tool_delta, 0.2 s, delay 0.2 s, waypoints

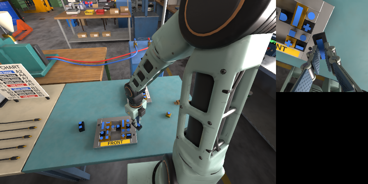R -8 590 321, 1 100 -1, 70 -1 72, 12. Base. Camera 702, 0 72 69, 100 0 0

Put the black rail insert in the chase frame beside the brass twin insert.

R555401490501500559488 B500500500
